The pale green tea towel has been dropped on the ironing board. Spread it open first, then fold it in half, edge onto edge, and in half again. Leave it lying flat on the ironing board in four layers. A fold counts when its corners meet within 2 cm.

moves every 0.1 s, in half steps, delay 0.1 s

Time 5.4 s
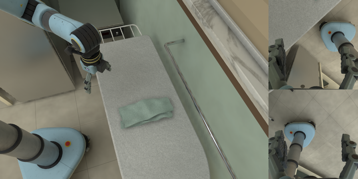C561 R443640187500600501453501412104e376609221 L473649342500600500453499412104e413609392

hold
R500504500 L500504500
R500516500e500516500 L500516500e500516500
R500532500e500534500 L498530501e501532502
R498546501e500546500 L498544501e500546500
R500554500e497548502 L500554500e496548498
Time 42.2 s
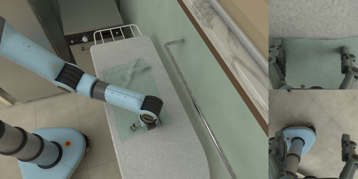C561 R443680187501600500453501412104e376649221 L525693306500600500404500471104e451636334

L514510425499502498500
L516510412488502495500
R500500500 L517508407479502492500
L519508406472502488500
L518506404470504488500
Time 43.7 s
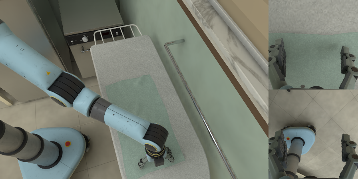C561 R443680187500600501453501412104e376649221 L532685270511598482404506473104e456623317

L488488539525500511500
L488490535518500508500
L493494523510500506500
hold
L499498503
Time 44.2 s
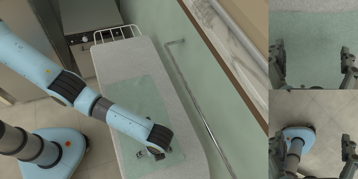C561 R443680187500600500453501412104e376649221 L530683278504600498403504474104e457620316

hold
hold
L500498500
R500490500e502492499 L500490500e500492500
R500476500e502478499 L500478500e500478500
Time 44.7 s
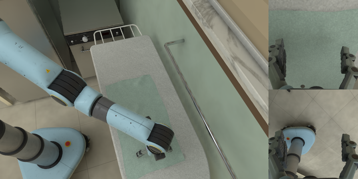C561 R443680186500600501453501412104e376649221 L530682278504600498403503474104e457620316

R500460500e502462499 L500462500e498464501
R498450501e502454499 L498448501e498456501
R498446501e502452499 L498444501e498454501
R500448500e502452499 L498448501e498454501
R500454500e500454500 L500456500e500454500
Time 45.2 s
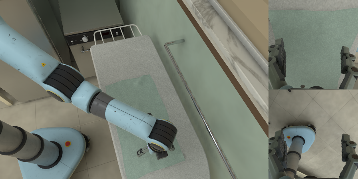C561 R443669186500600500453501412104e377638221 L530671278504600498403504474104e457609316

R500458500e500456500 L500458500e500456500
R498460501e500458500 L498460501e500458500
R498458501e500458500 L498458501e500458500
R498458501e500458500 L498458501e500458500
R500458500e500458500 L500458500e500456500
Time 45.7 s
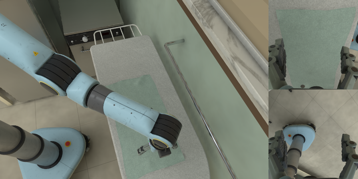C561 R443658186500600501453501412104e377627221 L530661278504600498403504474104e457598316

R500462500e500458500 L500462500e500456500
R498472501e497460502 L500472500e500456500
R498486501e497476502 L498486501e500472500
hold
hold
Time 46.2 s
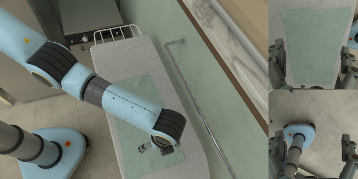C561 R443651186500600500453501412104e376620221 L530654278504600498403503474104e457590316

hold
L500496500
L498500504500496500488
L493516520502478503500
L487536538502458508477
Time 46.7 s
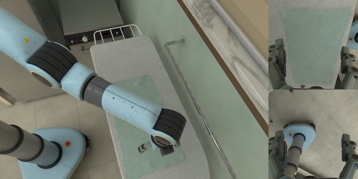C561 R443651186500600501453501412104e376620221 L530654279504600498404503472099e457591317

L486546548502440508500
L488544547499432503489
L489540544500428500500
L489540541500428500487
L490538538500426500500
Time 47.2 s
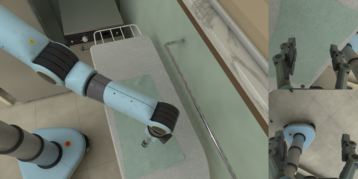C561 R443651187500600501453501412104e376620221 L527665290500600500433500426068e455598324

L490538538500426500488
L491536540501428497500
L489538541501428497500
L486542543500428500500
L487544545500432500500
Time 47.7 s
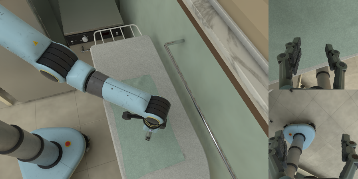C561 R443651186500600501453501412104e376620221 L525676300500600501492501400052e452605330

L489540541500446500500
L492532535499462498500
L495518519499480498500
L497506506500492500500
L498498501
